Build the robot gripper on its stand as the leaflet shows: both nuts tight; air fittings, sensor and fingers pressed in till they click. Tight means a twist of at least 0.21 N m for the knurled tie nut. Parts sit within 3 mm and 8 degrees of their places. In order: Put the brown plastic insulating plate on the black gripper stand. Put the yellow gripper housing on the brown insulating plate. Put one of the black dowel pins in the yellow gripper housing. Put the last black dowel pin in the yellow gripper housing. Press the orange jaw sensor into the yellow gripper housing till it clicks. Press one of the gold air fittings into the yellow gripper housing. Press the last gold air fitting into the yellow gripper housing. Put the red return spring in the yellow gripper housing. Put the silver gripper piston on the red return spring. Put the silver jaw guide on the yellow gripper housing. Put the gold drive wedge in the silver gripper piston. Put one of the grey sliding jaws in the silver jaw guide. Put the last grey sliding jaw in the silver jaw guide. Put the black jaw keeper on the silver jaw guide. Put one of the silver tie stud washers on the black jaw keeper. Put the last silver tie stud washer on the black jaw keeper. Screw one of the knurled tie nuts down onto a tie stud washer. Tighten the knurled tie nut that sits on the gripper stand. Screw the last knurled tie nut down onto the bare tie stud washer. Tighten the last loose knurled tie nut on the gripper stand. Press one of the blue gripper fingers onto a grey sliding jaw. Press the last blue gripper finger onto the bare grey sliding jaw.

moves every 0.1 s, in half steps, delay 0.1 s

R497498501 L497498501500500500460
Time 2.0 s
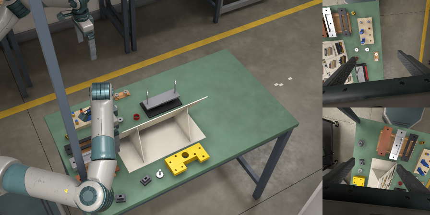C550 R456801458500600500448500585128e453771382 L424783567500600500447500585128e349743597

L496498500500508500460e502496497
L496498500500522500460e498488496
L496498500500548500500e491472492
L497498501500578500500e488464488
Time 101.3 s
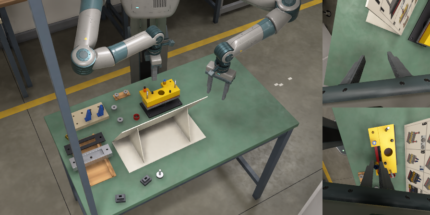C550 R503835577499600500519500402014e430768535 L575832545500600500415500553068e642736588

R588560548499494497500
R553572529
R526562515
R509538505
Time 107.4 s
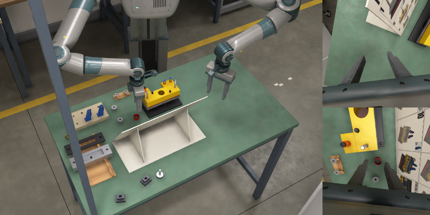C550 R480857545500600501523501403049e398769542 L574832545500600500415500553068e642736588

R486554489
hold
R496510500
R499502502498500499500
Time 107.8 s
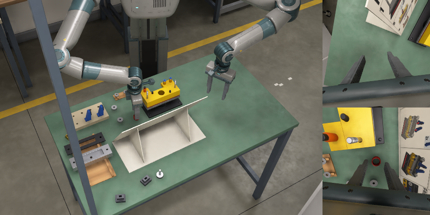C550 R478867543500600501523501403049e396775545 L574832545500600500415500553068e642736588

hold
hold
R501504503
R501512503
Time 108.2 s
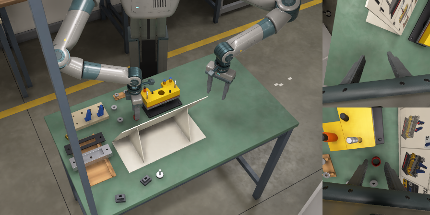C550 R478867543500600500523500403049e396775545 L574832545500600500415500553068e642736588

R501518503
R501522503
R501518503
R499514502
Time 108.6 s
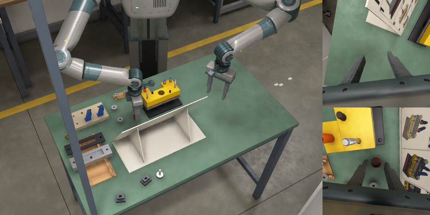C550 R478870543500600500523500403049e397777546 L574832545500600500415500553068e642736588

hold
hold
hold
R498498503498500499460
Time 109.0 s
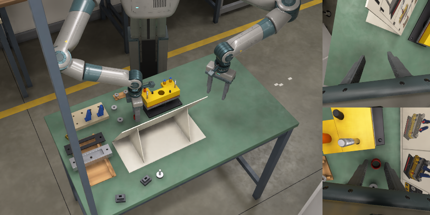C550 R478871543500600500523500403049e397778546 L574832545500600500415500553068e642736588

R498498503498500499460
R499498502500500500464
hold
hold
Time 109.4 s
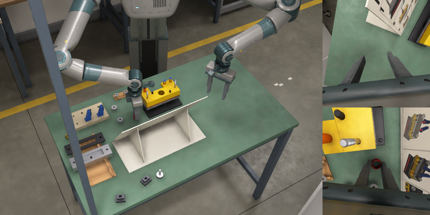C550 R478871543500600500523500403030e397778546 L574832545500600500415500553068e642736588

R499498502
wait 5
R501498503
hold
hold
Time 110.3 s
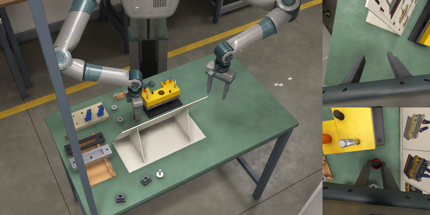C550 R478871543500600500523500403030e397778546 L574832545500600500415500553068e642736588

hold
R498484503
R498466503
R497434501e493458484
R499412502
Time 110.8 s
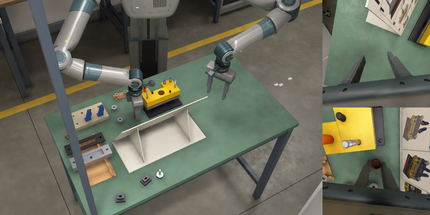C550 R478869543500600500523500403030e397777546 L574832545500600500415500553068e642736588

R499412502
R498430503
R498458503
hold
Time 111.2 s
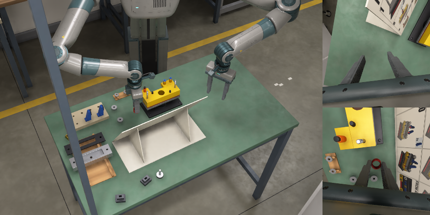C550 R478856543500600500523500403030e395769543 L574832545500600500415500553068e642736588

R498492503
hold
hold
hold
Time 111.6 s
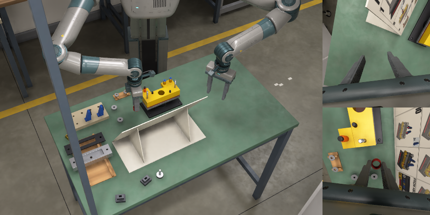C550 R478854543500600500523500403030e395768543 L574832545500600500415500553068e642736588

R502486504
R508470507
R515438514
R523408521
R532380528
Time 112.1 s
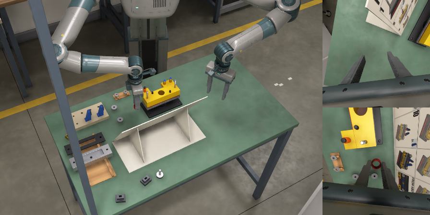C550 R479850544500600500523500403030e396766542 L574832545500600500415500553068e642736588

R542372535
R567396552e578448463
R589438569
R600498578
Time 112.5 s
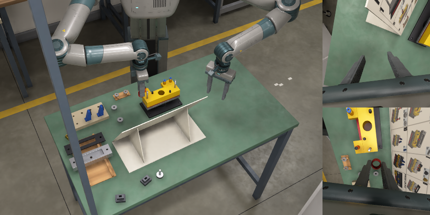C550 R486831549501600500523499403030e403757537 L574832545500600500415500553068e642736588

R598548575
R585582565
R566592553
R546578539
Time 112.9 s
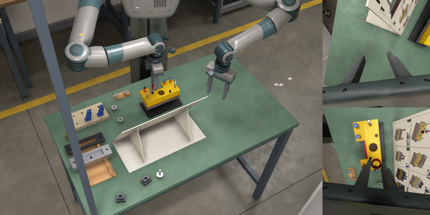C550 R503835561499600500523500403030e423762534 L575832545500600500415500553068e642736588

R530556527
R516530516
R507512509498500499500
hold
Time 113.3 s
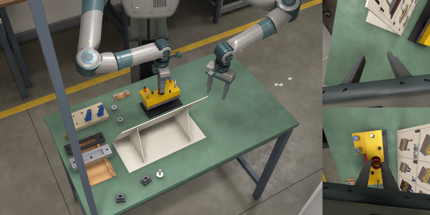C550 R509846566500600500523500403030e430771536 L574832545500600500415500553068e642735588

R499500502
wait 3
R498500503
R498504503
R496506502
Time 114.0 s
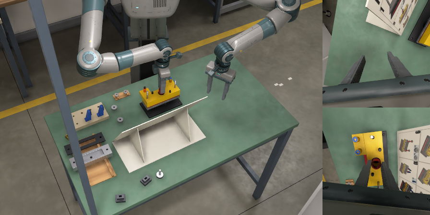C550 R510846566500600500523500403030e431772537 L575832545500600500415500553068e642735588

R497508501
R497510501
R499514502
R498516503
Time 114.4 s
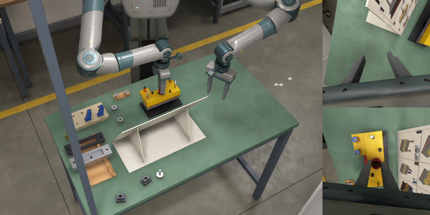C550 R510848566500600500523500403030e431773537 L575832545500600500415500553068e642735588

R498516503
R498516503
R497510501
hold
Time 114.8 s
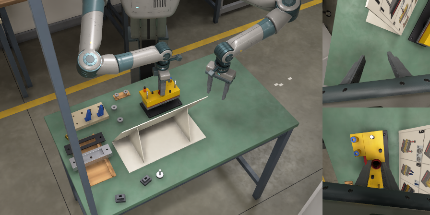C550 R510851566500600500523500403030e431774538 L575832545500600500415500553068e642735588

hold
hold
R499498502500500500514
R499498502500500500508
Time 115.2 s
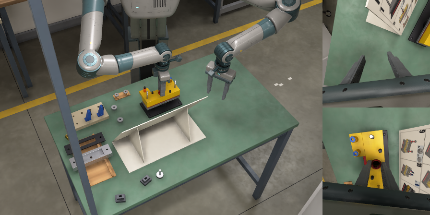C550 R510851566500600500523500403031e430775538 L575832545500600500415500553068e642735588

hold
hold
R498496503
R498482503
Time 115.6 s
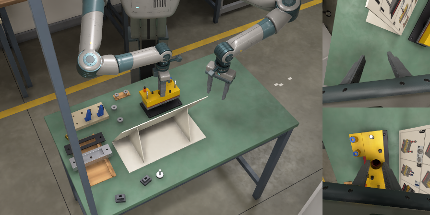C550 R510851566500600500523500403038e431775538 L575832545500600500415500553068e642735588

R498464503
R497430501
R497406501
R497406501e503438479
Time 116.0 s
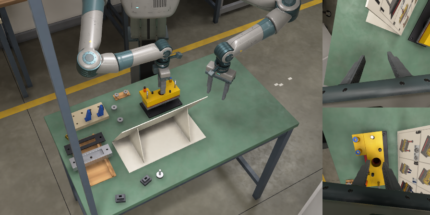C550 R510844566500600500523500403038e431772537 L575832545500600500415500553068e642736588

R498426503
R498456503
hold
hold
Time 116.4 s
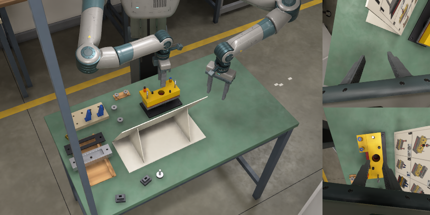C550 R510833566500600500523500403038e432764534 L575832545500600500415500553068e642736588

hold
hold
B500499501
B500494507
B499484518
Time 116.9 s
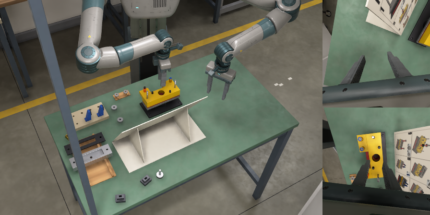C550 R510833566500600500524500403038e432763534 L575832545500600500415500553068e642736588

B499472532
B499462544
B500452555
B500445563
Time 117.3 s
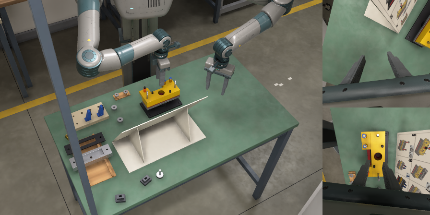C550 R507833568500600500534500406038e432763528 L573832554500600500410500544068e637735600

R497498501 B500440570
B500437574
B501435576
B501436574
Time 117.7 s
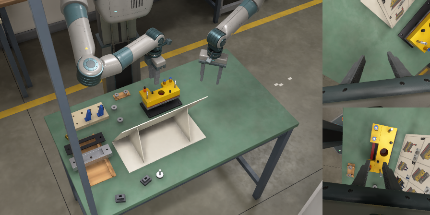C550 R499833569500600500553500415038e435763515 L568832570500600499403500523068e621736628

B501440570
B500446564
B500453555
B499462545
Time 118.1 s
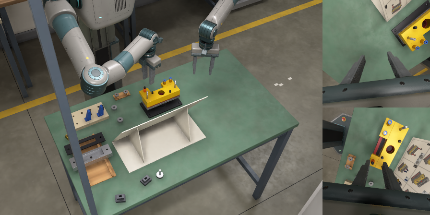C550 R493833569500600500569500428038e442763502 L559831583500600500400500503068e599736653

B499472533
B499483520
hold
hold
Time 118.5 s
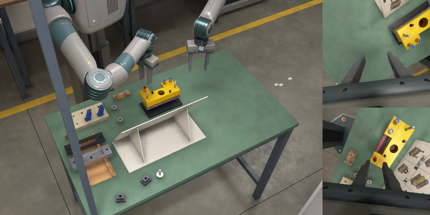C550 R490833568500600500575500434038e446763497 L555831588500600500400500494068e586736663

R503492490 L516496516500494500500 B500500500
R504484470 L533492531500486500500
R505470433500502500500 L559490554500476500500
R508456400 L576492571500466500500
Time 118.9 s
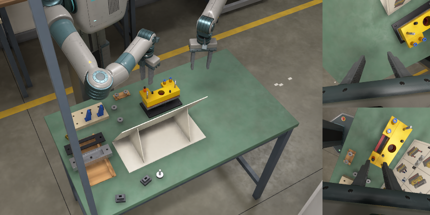C550 R491832567500600500575500434038e445762496 L558831591500600499400500491068e586735666

R515446374500504500500 L578500572500468500500
R521438359500504500492 L565504560500474500500
R522434350500504500500 L538504537502484501500
R522432346500504500500
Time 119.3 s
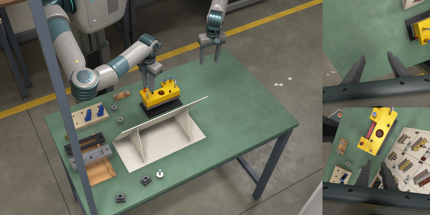C550 R494823545500600500574500433030e434754488 L571831602500600499404499473068e584736681

R521432345498504499500
R520432346498504499500 L497498501
R521432347498504499500
R523434348500504500500
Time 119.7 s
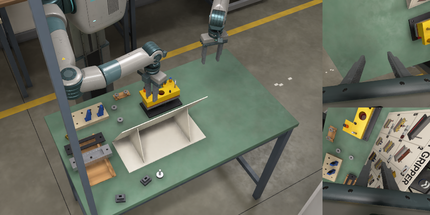C550 R498813523500600500573500431030e423745482 L573831603499600500404499471068e584736683

R522440346500504500500
R522450343498504499500
R520480346498504499500
R518516357498504499500
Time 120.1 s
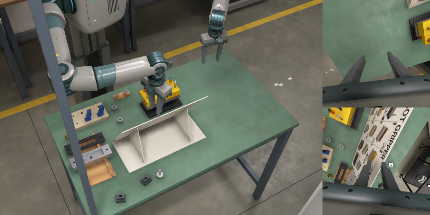C550 R503803494499600501571501430030e419739480 L573832604499600500404499471068e584736683

R514568383
R511612407
R509642426496502500500
R507656437
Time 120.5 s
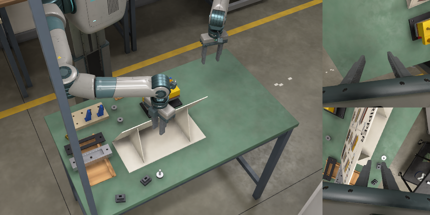C550 R505811477499600501570501429030e420742481 L573832603499600500404499471068e584736683

R506660443497502498500
R506662448
R504656454498502499500
R502644462
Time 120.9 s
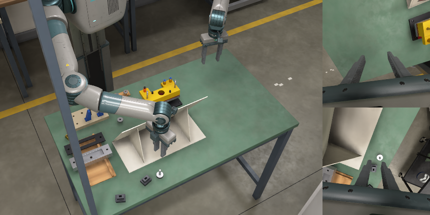C550 R507840465499600501569501428030e425755484 L573832603499600500404499471068e584736683

R502614473
R500580484
R500546493
hold
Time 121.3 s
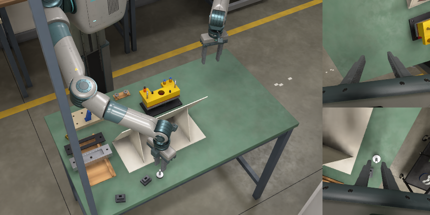C550 R508857460499600501569501427030e431766490 L573832603499600500404499471068e584736683

hold
hold
hold
hold
hold
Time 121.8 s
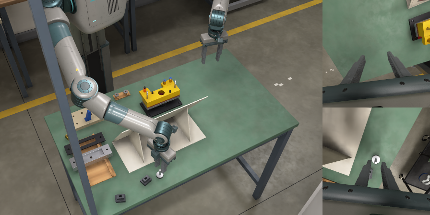C550 R508859460499600500569500427030e432767490 L573832603499600500404499471068e584736683

hold
L496498500
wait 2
R495506501
R493514500
R493526500499500497500
R496530500
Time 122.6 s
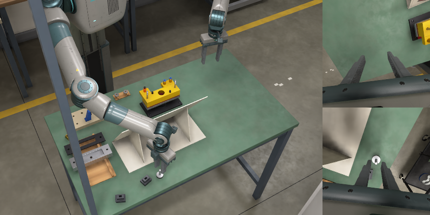C550 R508860460499600500569500427030e432768491 L572832603499600500404499471068e584736683

R496532500
R496530502
R496522502
R496514502
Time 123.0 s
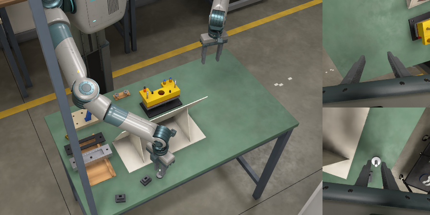C550 R507866460500600500569500427030e432771492 L572832603499600500404499471068e584736683

hold
hold
R497498501
R497498501500500500470
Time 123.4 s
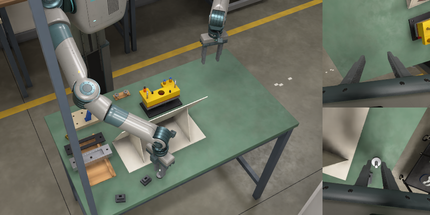C550 R507868460501600500569500427030e433772493 L572832603499600500404499471068e584736683

hold
hold
hold
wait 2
R497482501
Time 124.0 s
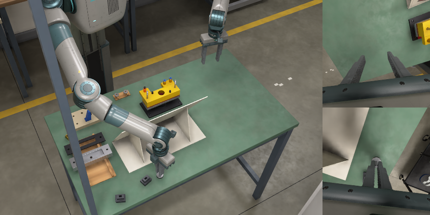C550 R507868460500600500569500427008e433772493 L572832603499600500404499471068e584736683

R497464501
R497432501
R496410502 L496496500
R496412502
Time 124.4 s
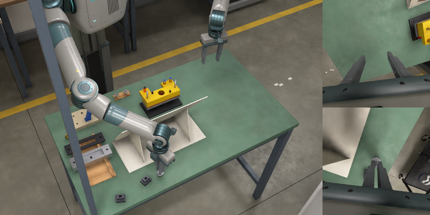C550 R508863460500600500569499427008e432769491 L572832603499600500404499471068e584736683

R495428501
R495458501
R497478501
hold
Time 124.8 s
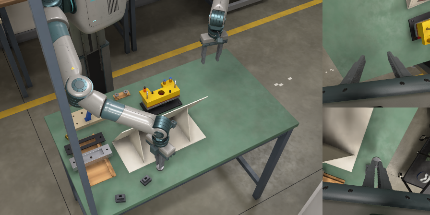C550 R507851460501600500569499427008e428763487 L572831603499600500404499471068e584736683

hold
R497496501
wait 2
R496484507
R496466514
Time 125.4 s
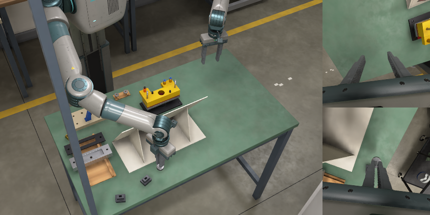C550 R508850460500600500569500427008e428762487 L572831603499600500404499471068e584736683

R496430530
R498398546
R498370557
R499356564e488422481
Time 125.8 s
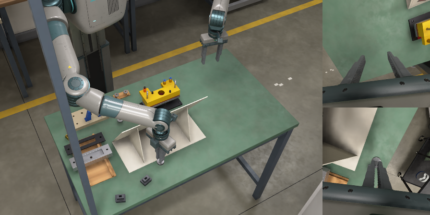C550 R508841464501600499569499427008e425758485 L572832603499600500404499471068e584736683

R497348568
R497344571
R496344572
R496350577
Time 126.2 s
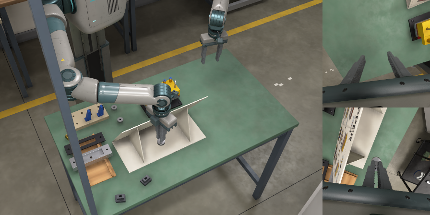C550 R508817474501600499569499427008e422745481 L572831603499600500404499471068e584736683

R497380598
R498418625
R498476643
R500524649
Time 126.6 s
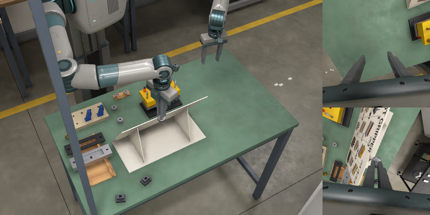C550 R508797489501600499569499427008e422734481 L572831603499600500404499471068e584736683

R499564646
R498586643
R499594639
R499598639
